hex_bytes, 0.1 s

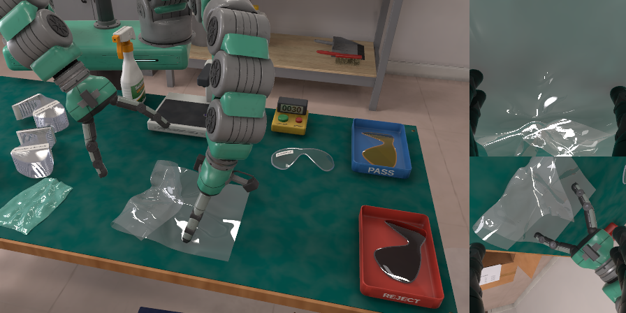R -194 468 652, 57 81 -16, 77 -46 45, 126, tips 0 -75 146, 12 74 147, -12 74 146. L -64 605 621, -29 95 11, -29 3 -96, 126, tips 0 76 145, 12 -74 146, -12 -74 146. Camera 621, 0 60 80, 100 -1 0

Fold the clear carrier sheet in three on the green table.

8167EF7EF82484D6A400F8008008008008008008008008008017FF800800800800000800800800800800800800800800
